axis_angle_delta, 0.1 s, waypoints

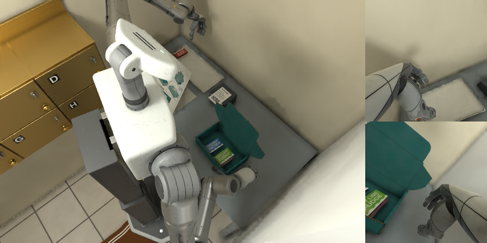R 385 -227 950, 14 1 -99, 99 8 14, 47, tips 13 19 134, 24 83 135, 6 83 135, -11 83 131. L 532 553 1079, -17 -23 -96, -90 -36 25, 65, tips 12 -10 134, 25 -92 136, 7 -91 135, -11 -92 131. Base. Camera 13 -419 2146, 18 43 -89, 91 -42 -2

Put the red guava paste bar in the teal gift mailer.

right position: 0.0 0.0 0.0; rotation: 0.70 0.71 0.00 0.3; gripper: 4.7; thumb: 0.0 -0.1 0.0; index: 0.0 0.0 0.0; ring: 0.0 0.0 0.0
left position: -0.2 3.4 -1.5; rotation: 0.13 -0.03 0.99 17.2; gripper: 6.5; thumb: 0.0 0.0 0.0; index: 0.0 0.0 0.0; middle: 0.0 0.0 0.0; ring: 0.0 0.0 0.0
base: 0.1 0.0 0.0
